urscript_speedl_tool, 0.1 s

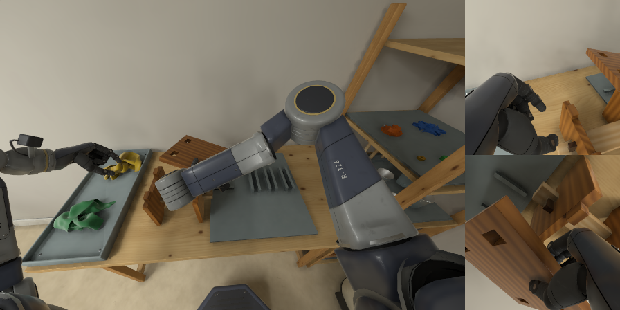R -132 409 377, -8 10 99, -14 98 -11, 11, tips 17 33 124, 22 60 126, 4 59 125, -12 57 121, -27 55 109. L -390 381 341, 57 82 9, 8 5 -100, 22, tips 15 -21 125, 15 -72 126, 6 -43 74, -10 -40 66, -22 -39 60. Base. Camera 1495, 0 70 72, 100 0 0

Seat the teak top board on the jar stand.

speedl(in_tool([-0.161, 0.041, -0.125, 0.34, -0.41, -0.51]), a=5) # right
rq_move(254) # right
set_thumb([0.000, 0.000, 0.000]) # right
set_index([0.000, 0.000, 0.000]) # right
set_middle([0.000, 0.000, 0.000]) # right
set_ring([0.000, 0.000, 0.000]) # right
set_little([0.000, 0.000, 0.000]) # right
speedl(in_tool([0.000, 0.000, 0.000, 0.00, 0.00, 0.00]), a=5) # left
rq_move(197) # left
set_thumb([0.000, 0.000, 0.000]) # left
set_index([0.000, 0.000, 0.000]) # left
set_middle([0.000, 0.000, 0.000]) # left
set_ring([0.000, 0.000, 0.000]) # left
set_little([0.000, 0.000, 0.000]) # left
set_base([0.000, 0.000, 0.00])
